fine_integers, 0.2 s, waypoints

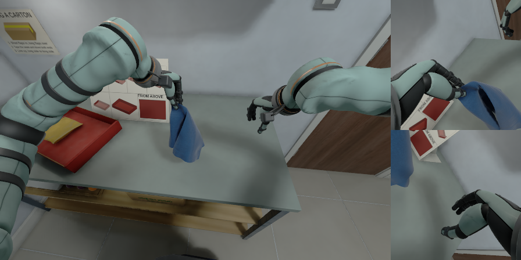R 516 -115 998, 0 0 -100, 94 34 0, 40, tips 13 13 105, 18 66 105, 3 66 105. L 511 115 1059, 0 -14 -99, -97 26 -4, 0, tips 13 -29 106, 19 -42 105, 2 -40 106. Base. Head 8 36. Camera 178 12 1314, 68 11 -73, 14 -99 -3
51594,-11485,99848,18037,25693,-28,4037,1259,1283,10476,1809,6594,10505,341,6566,10512,51145,11524,105852,18543,-24239,1694,0,1293,-2917,10566,1914,-4185,10547,161,-4045,10565,0,0,0,1380,6293

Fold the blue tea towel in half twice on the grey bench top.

51512,-11509,99881,18040,25692,-27,4030,1256,1331,10392,1809,6603,10475,344,6629,10548,51120,11514,105888,18546,-24240,1699,0,1459,-5257,9650,1572,-2822,9908,399,-3459,10188,-2,-8,5,1311,6293
